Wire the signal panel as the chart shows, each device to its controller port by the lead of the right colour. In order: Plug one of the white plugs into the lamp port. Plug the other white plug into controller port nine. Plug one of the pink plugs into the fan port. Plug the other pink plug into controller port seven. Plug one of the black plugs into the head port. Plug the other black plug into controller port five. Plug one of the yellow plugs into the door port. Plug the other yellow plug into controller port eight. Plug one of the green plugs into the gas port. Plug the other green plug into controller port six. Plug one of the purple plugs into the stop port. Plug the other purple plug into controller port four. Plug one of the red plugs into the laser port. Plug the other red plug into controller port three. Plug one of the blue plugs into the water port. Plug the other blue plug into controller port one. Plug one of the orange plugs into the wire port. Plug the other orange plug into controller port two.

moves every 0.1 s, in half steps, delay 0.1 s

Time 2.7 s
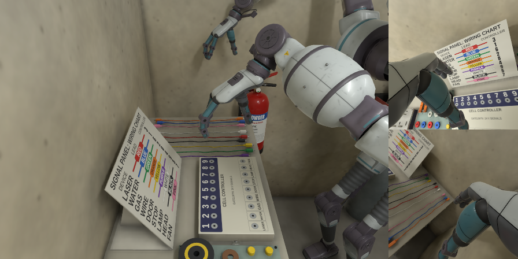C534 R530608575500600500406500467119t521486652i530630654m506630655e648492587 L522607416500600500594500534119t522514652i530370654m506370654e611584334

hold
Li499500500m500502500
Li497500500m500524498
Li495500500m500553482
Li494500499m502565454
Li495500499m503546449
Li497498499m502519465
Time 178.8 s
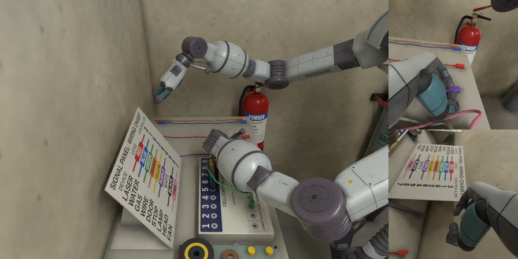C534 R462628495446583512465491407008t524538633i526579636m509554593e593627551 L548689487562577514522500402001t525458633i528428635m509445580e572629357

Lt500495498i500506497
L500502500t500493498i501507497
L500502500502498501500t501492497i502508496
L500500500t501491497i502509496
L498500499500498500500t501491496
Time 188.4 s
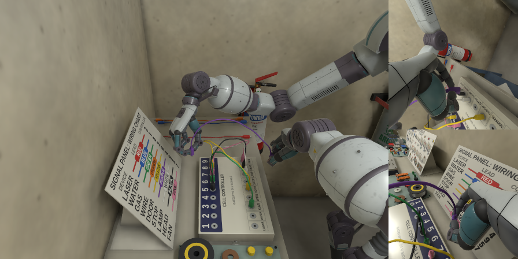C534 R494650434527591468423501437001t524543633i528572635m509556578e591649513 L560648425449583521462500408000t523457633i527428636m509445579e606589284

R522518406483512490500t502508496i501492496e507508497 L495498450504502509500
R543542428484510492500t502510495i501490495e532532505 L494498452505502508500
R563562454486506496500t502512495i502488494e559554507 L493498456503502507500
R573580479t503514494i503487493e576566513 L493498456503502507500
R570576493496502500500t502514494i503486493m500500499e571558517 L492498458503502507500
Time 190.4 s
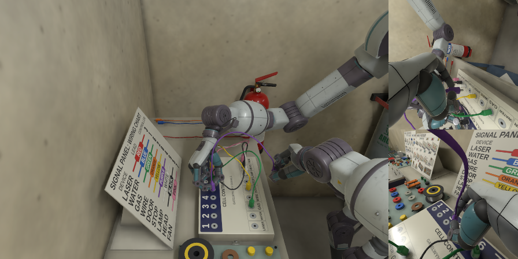C534 R512669411530584455418499443001t524543633i527572636m509556578e604661513 L558647408441576526459500409000t523457633i527428636m509445579e626583272

R502522497511490509500t502511495i502489494 L500500500
R502520497t502512494i503487493
R501518498t502514493i503485492
R500516500500500500500t502516492i503484491
R500514500t503518492i503482490
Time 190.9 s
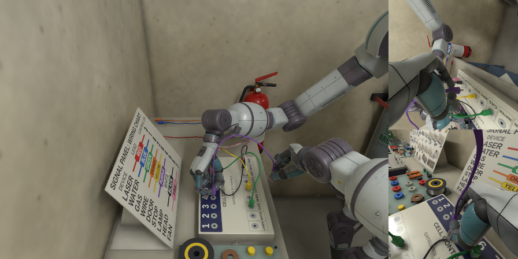C534 R513674411528588462421499439001t524543633i528572636m509556578e604661513 L558647408441576526459500409000t523457633i527428636m509445579e626583272

R501510498t503519491i503482489
R502508497
Ri504481489
R501508498
R500510500
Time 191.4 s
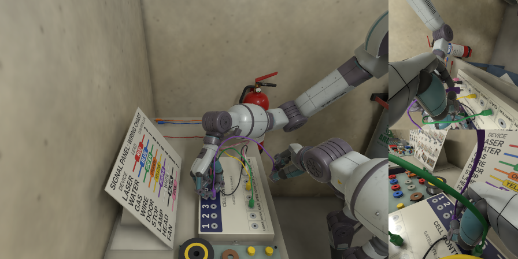C534 R513675411528588462421499439000t524543633i527572636m509556578e604661513 L558647408441576526459500409000t523457633i527428636m509445579e626583272

hold
hold
hold
hold
R501512498
R501514498
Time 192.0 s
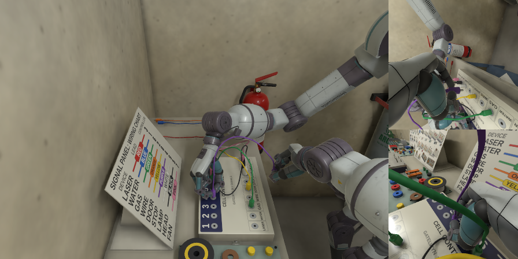C534 R512675411528588462421499439000t524543633i527572636m509556578e604661513 L558647408441576526459500409000t523457633i527428636m509445579e626583272

R501518498
R501520498
R501522498
R501522498
R501524498
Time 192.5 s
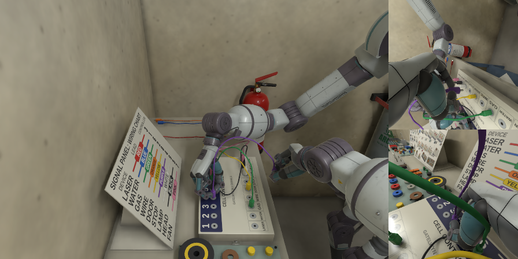C534 R513677411528588462421498439001t524543633i527572636m509556578e605662513 L558647408441576526459500409000t523457633i527428636m509445579e626583272

R501520498
hold
hold
hold
hold
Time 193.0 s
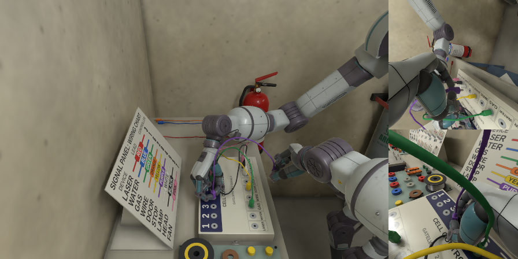C534 R513679411528588462421499439001t524543633i527572636m509556578e605662513 L558647408441576526459500409000t523457633i527428636m509445579e626583272

R501506498m500499501
R500504500t502513494i503487492m500499504
R500502500t501503498i501498497m500499507
R501500498t500495500i499506499m500499512
Rt499494501i498507500m500499510
Rt499494501i498507500m499500507
R500498500t499496501i499503500
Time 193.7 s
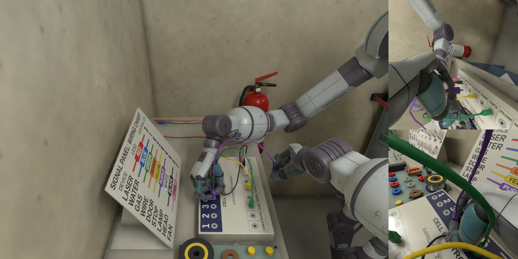C534 R513678410528588462421499439007t524539633i526578635m509554591e605662513 L558647408441576526459500409000t523457633i527428636m509445579e626583272

R500494500i500501500m500500501
R500476500t500498500i500499500
R497456501t500499500
R489440503 L505500503505504503500
R481436505500498500500 L509502508509508508500
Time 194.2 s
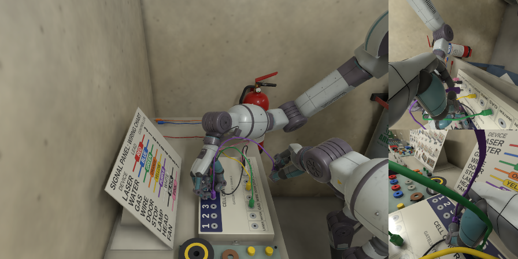C534 R512672411528588462421499439011t524536633i526579635m509554593e602660513 L558647408441576527459500409000t523457633i527428636m509445579e626583272

R462440512497494498500t500502500 L515502514515514514500
R447442522496490495500 L515502521520518517500
R437448535497486493500 L512502526523522516500t501490496i501510495
R437450544499482495500 L508504530521524515500t502488495i502512494
R446454559499480497500 L503504537516528512500t502487494i503514493
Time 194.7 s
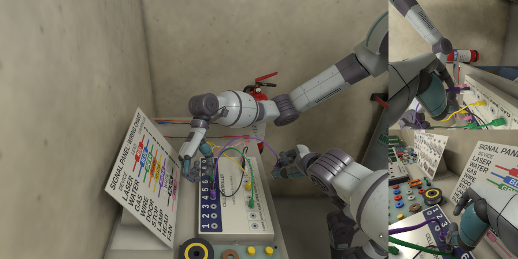C534 R502658415533586462425499434009t524537633i526579635m509554593e592651512 L561646413438565544447507416000t523457633i527428636m509445579e630586271

R463458569500478500500 L498504543514532508500t502485493i503515491
R475466576500480500500 L478516545509532505500t502489495i502512493m500499499e446550535
R482472578502480501500 L454534545503532502500t501491496i501509495e429552548
R485480580503480502500 L436550541500524500500t502491496e424554557
R487484583502480504500 L428558534500516500500e434552556
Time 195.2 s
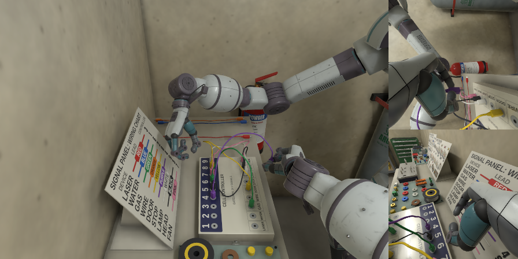C534 R493647435540586469440499420009t524538633i526579635m509554593e582636517 L556651425451555567424511436001t522457633i527428636m509444578e616601281

R492492591502480504500 L433566525m500500501e447548550
R496490588504480505500 L444562520500502500500e463542543
R499492560503486502500 L468540511t503489496i502511494
R501496522 L489516503t503487495i503513493
Lt503489496i502511494
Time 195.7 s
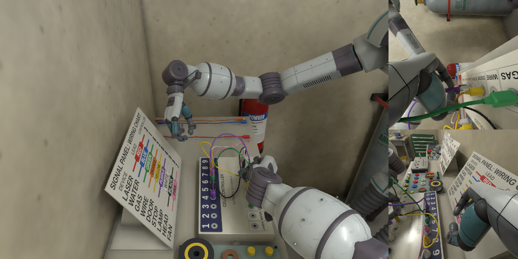C534 R491645454541588477453499412009t524538633i526579635m509554593e580630524 L543664431455555570421512440001t523457633i527428636m509444579e607610290

Lt503491496i502510495
R498500499 Lt502491496
hold
L499502502
L497502501
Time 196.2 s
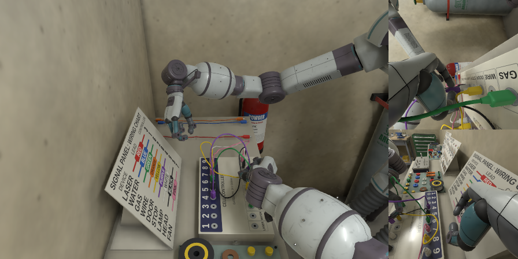C534 R491645454542588477453500412009t524538633i526579635m509554593e580630523 L543664431454555570421511440000t523457633i528428636m509444579e608610290

hold
hold
hold
hold
L500510500500502496500
L502518501500504493500
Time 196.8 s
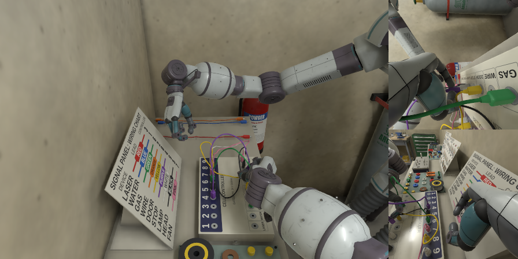C534 R491645454542588477453500412009t524538633i526579635m509554593e580630523 L543665431455555570421511440000t523457633i528428636m509444579e607610290

L502524501501506491500
L502524501502506492500t502490496i501511494
L500522500501504494500t503488495i502513493
L500518500t503486494i502514492
L500514500t504485493i503516491
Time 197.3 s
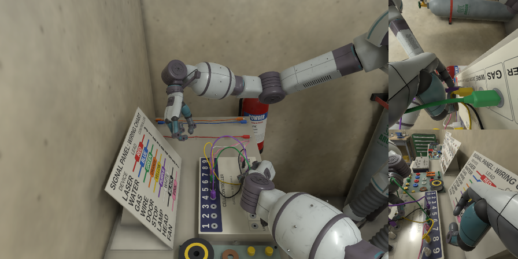C534 R491645454542588477453500412009t524538633i526579635m509554593e580630523 L543670431461558572420517443000t523457633i527428636m509444579e606614293

L500512500t504483491i504518489
L499508497t504481490i504519488
hold
L499504497
L498506499
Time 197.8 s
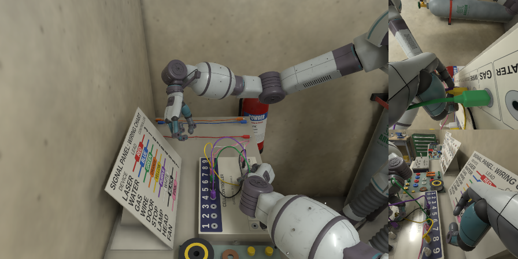C534 R491645454542588477453500412009t524538633i526579635m509554593e580630523 L543672430461558572420517443000t523456633i527428636m509444579e607615293

L499506502
hold
hold
hold
hold
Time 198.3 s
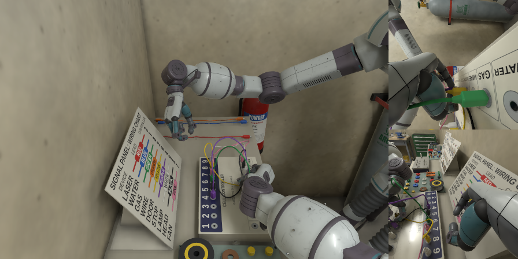C534 R492645454542588477453500412009t524538633i526579635m509554593e580630523 L543672430461558572420517443000t522456633i528428636m509444579e607615293

L499506502
L499510502e496500502
L499514502
L499514502
L499516502
L498518503
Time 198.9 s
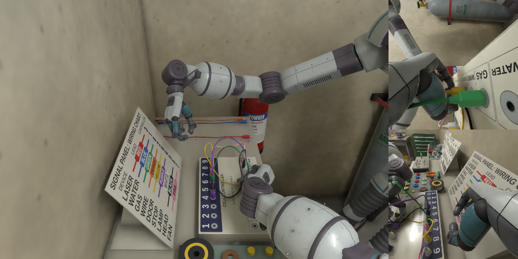C534 R492645454542588477453500412009t524538633i526579635m509554593e580630523 L543673430461558572420517443000t522456633i528428636m509444579e606615293

L498520503
L498520503
L499514502
hold
hold
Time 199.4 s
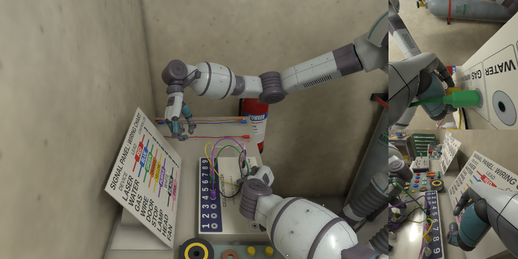C534 R492645454542588477453500412009t524538633i526579635m509554593e580630523 L543675431461558572420517443000t520456632i528428636m509444579e606616294

hold
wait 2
L499508502t506484493i503517490m500501501
L500502500500500500500t505492496i501508494m500501506
Lt505502500i500498498m500502510
L499500502500500500500t504506501i499494499m500500507
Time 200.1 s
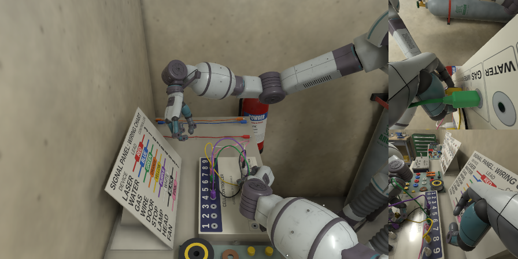C534 R491645454542588477453500412009t524538633i526579635m509554593e580631523 L543675431461558571420517443000t521456632i527427635m509445585e606616294

L502498501t503507502i499494500m500500507
Lt502506501i499495500m500500506
L500498500i500499500
L500496500t502502500
R496500507501500505500 L500474500
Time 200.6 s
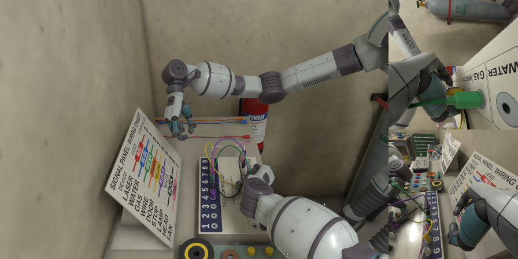C534 R491645454542588477453500412009t524538633i526579635m509554593e580630523 L543674431461558571420516443010t525464633i526421635m509446593e606615293

R492496514505498510500 L503448499e496470488
R488490521507498516500 L520432498495502501500t500499500
R486488524507498516500 L541432497486502501500
R485490526507498516500 L564442494477502500500t499498500
R486488524508498519500 L577452492468502499500e491418476
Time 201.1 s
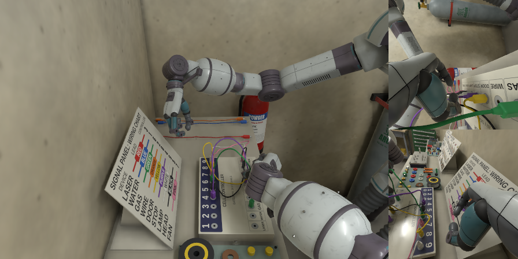C534 R488643459531594483454499411009t524538633i526579635m509554593e580628527 L551659430461564566419511442009t525463633i526421635m509446593e606603288

R486490524508498519500 L576462494464504495500t499499500e478418489
R485490526508498519500 L563468496463502492500
R481488528509498520500 L545472503465498484500
R480490530508498521500 L528476512467494478500
R479488532507498523500 L517478522469488477500
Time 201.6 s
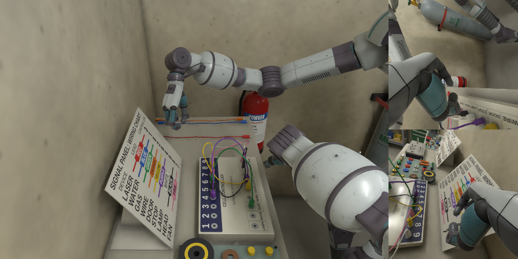C534 R483640466514599490456497410009t524538633i526579635m509554593e581626532 L566652429468584543420500440008t524462633i526421635m509446593e598587289

R480486533507498523500 L512480531471484478500
R483488529508498521500 L513482536476480478500e441466551
R483488529509498520500 L511484539478478478500e443466552
R485488526507498520500 L509486543480474479500
R485490526507498520500 L507488546481474477500
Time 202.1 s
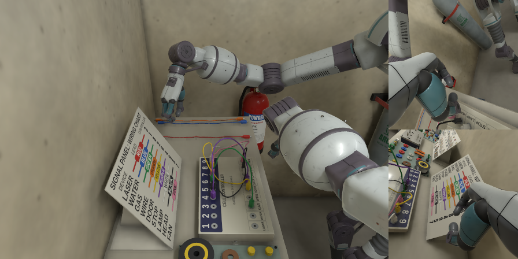C534 R477637474497600497459496409009t524538633i526579635m509554593e582625536 L569648436478596520431500428008t524462633i526421635m509446593e586580299

R485490526508500519500 L505490550483472478500
R482488526508500519500 L504490551485472479500
R483488525507498520500 L505492554486472477500e457480560
R485490526507498520500 L504494556488474477500e459482561
R484488527507498520500 L503494558488474477500
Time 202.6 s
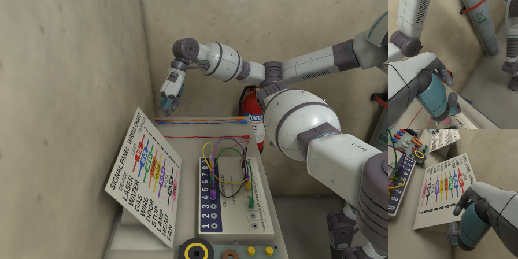C534 R472633481478598503461494408009t524538633i526579635m509554593e585625542 L571645450498600501453500412008t524462633i526421635m509446593e571573318

R484490527505498519500 L503498560489474475500
R484486527507498520500 L499498564490476473500
R482486531507500523500 L497504568491478472500e468510569
R482488531507500523500 L487514576491478472500e467518578
R482488531506500522500 L474522587491478472500e467530585
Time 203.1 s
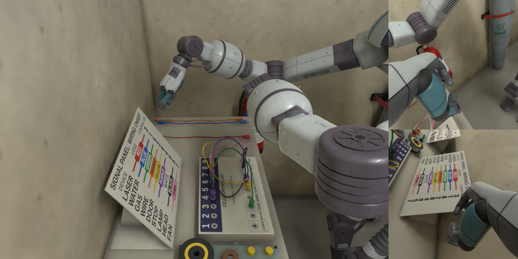C534 R466630489460591508463492407009t524538633i526579635m509554593e589626547 L571646466523597493473499404008t524462633i526421635m509446593e562575336

R483490529507498520500 L463534592494480471500e472546590
R484490527507498520500 L453542593496480472500e478554592
R486488520504500516500 L449546589497482475500e485558591
R492494514503500511500 L449550586497484477500e491562593
L450556584499488478500e495566595
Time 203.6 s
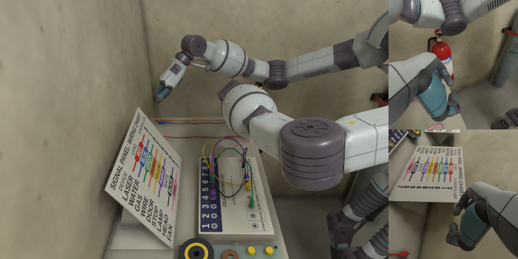C534 R462627495448584512465491407009t524538633i526579635m509554593e592627550 L562654488546588493488499401008t524462633i526421635m509446593e557585356

R499500502501500503500 L449562581500490481500e501566599
L450574572499492483500e509568598
L450580564500496484500e517568601
L459592550501498487500e523570598
L466594538501500491500e526562588
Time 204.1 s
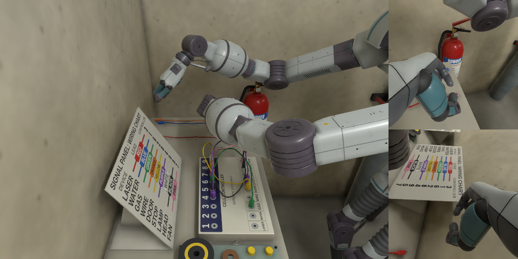C534 R462627495446583512465491407009t524538633i526579635m509554593e592627550 L549674508563577496494500400008t524462633i526421635m509446593e560606388

L478560522
L491526507
hold
R501498498
hold
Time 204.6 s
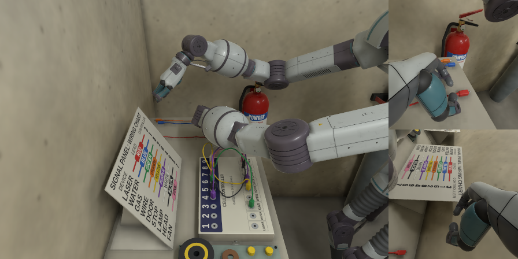C534 R462627495446583512465491407009t524538633i526579635m509554593e592627550 L547682511564576496494500400008t524462633i526421635m509446593e562611395

hold
R498502503
hold
hold
hold
L512502500
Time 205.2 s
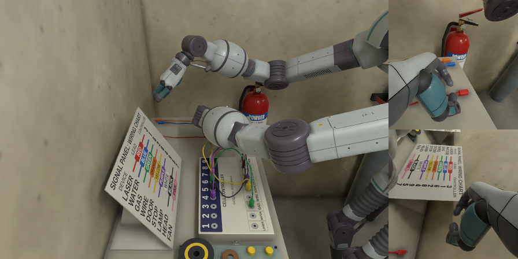C534 R462627496446583512465491407009t524538633i526579635m509554593e592627550 L547682511564577496494500400008t524462633i526421635m509446593e562611395

L522504502
L528506503501500503500
L527506502
L523510500
L521516501
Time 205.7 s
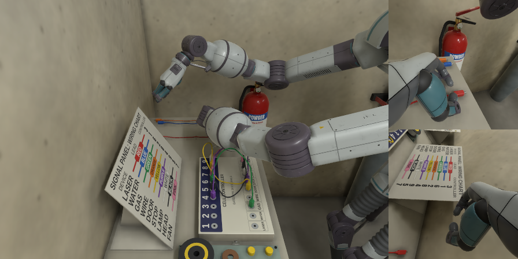C534 R462627496446583512465491407009t524538633i526579635m509554593e592627550 L552683511563578496494500400008t524462633i526421635m509446593e562612391

L515518502
L509520501
L504520500
L503520499e501504503
Le499500502
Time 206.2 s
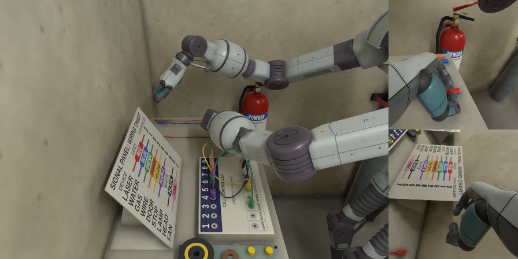C534 R462627496446583512465491407009t524538633i526579635m509554593e592627550 L555688511563577496494500400008t524462633i526421635m509446593e563615392

L498504499
hold
Lt499500500
Li500502500
L500500500500498500500t499496500i500505500
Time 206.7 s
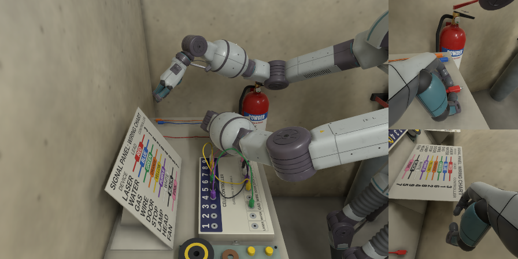C534 R462627496446583512465491407009t524538633i526579635m509554593e592627550 L555689511563577496494500400008t525462633i526422635m509446593e563615392

hold
Li500505500
Lt500497500i501505500
Lt500500499i501502499m500500499
Lt500495498i501506497m500500496
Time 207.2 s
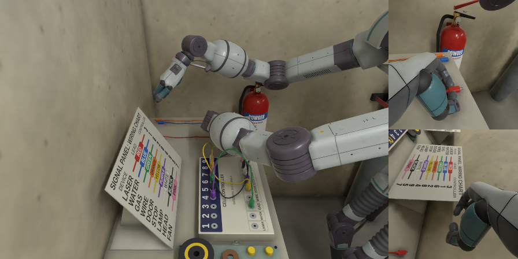C534 R462627496446583512465491407009t524538633i526579635m509554593e592627550 L555689511563578496495500400002t525459633i527427636m509446593e563615391

L501498498t500491496i501509495
L503480490501500503500t500494498i501506497m500500496
L505460480502500508500m500500496
L504444465501500514500m500500496e480448437
R503502499 L506440455500500519500t501493498i501507497m500500496e479438427
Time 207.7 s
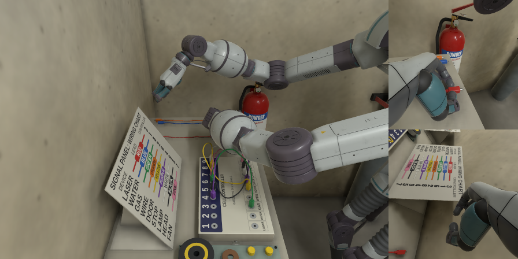C534 R461627496446583512465491407009t524538633i526579635m509554593e592627550 L556684508560580497495500400000t524458632i527428635m509445587e562612387

R507518504502502504500 L504444451502502520500t501492497i501509496m500500496e483438427
R510536511506502506500 L504450451502504520500t502490496i502510495m500500496
R516554516508504510500 L502452445502506524500t501489495i502511494m500500496
R520560521509504512500 L501448440502508527500t502488495i503512493
R524568522509504512500 L502450434503512530500t502487494i503513492m500499498e498430426
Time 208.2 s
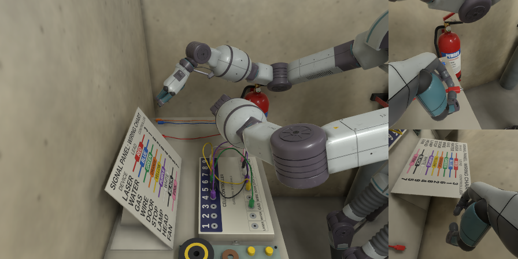C534 R464635498442580517463493407009t524538633i526579635m509554593e597631552 L556671495542591497492500400000t524457633i527428636m509445580e557596368

R523566521509504512500 L503452432504514533500
R521564520509506512500 L502458434506514534500m500499499
R519564519510506511500 L502468434506514534500
R519560516508504510500 L501476436506516534500e515454432
R516554516508502510500 L500480437507516532500e519458432
